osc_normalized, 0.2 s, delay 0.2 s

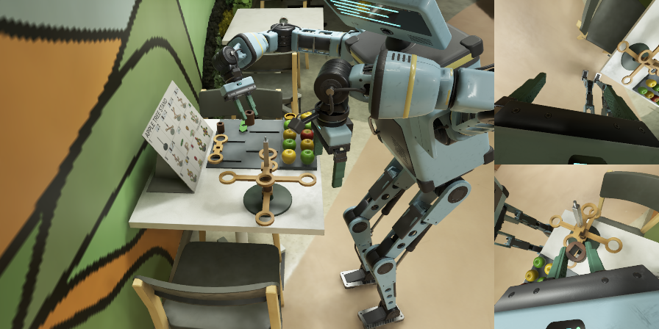R 517 -158 1030, -23 63 -74, 94 34 -1, 33. L 435 349 1177, 0 0 -100, 0 -100 0, 110. Base. Camera 726 1023 1749, -12 -78 -61, -98 20 -5

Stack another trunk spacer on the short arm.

[-0.025, 0.136, 0.032, -0.006, 0.001, 0.087, 0.59, 0.000, 0.000, 0.000, 0.000, 0.000, 0.000, -1.00, 0.000, 0.000, 0.000]
